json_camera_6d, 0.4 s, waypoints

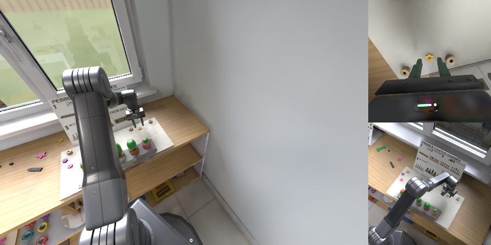R -307 16 938, 0 73 68, -94 24 -25, 39. Base. Camera 702, 0 -73 -69
{"arm": {"position": [-0.307, 0.016, 0.938], "rotation": [0.347, 0.642, -0.684, -0.938, 0.236, -0.254], "gripper": 0.039}, "base": [0.000, 0.000, 0.000]}

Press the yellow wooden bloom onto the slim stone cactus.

{"arm": {"position": [-0.308, 0.034, 0.953], "rotation": [0.347, 0.642, -0.684, -0.938, 0.236, -0.254], "gripper": 0.039}, "base": [0.000, 0.000, 0.000]}
